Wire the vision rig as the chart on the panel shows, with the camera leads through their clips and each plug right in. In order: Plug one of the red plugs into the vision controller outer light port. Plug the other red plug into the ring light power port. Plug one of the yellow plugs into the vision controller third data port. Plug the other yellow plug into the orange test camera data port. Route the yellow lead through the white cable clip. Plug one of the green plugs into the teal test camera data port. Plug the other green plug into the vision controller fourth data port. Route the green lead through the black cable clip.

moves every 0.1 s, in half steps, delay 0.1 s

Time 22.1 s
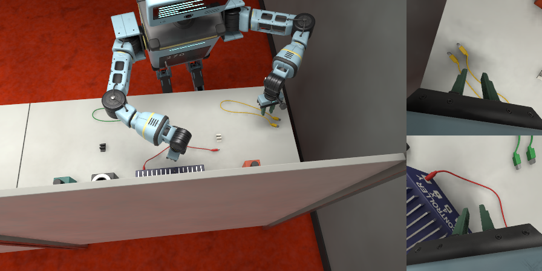C566 R469814365476597509533500594024e415757397 L585812419506598484405500469033e617746496

R545502512499566499500
R545504512499566499500
R545502512500568500500
R547502510500568500500
R548502512501568499500
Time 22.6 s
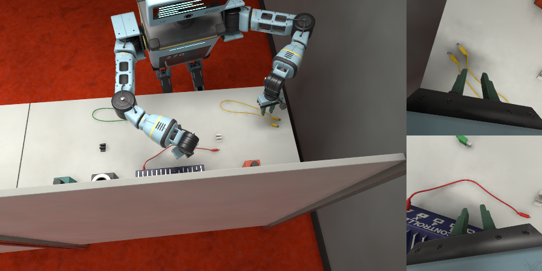C566 R482815368486597521583500555027e424759398 L585812419506598484405500469033e617746496

R547502510501568499500
R545504509500568500500
R548504509500566500500
R548502509500568500500
R547502508500568500500
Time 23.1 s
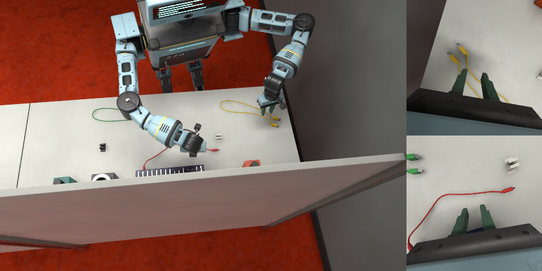C566 R495816371502597525600500494027e429761398 L585812419506598484405500469033e617746496

R547502508500568500500
R545502506500568500500
R545502506500568500500
R545502506500568500500
R545502506500568500500
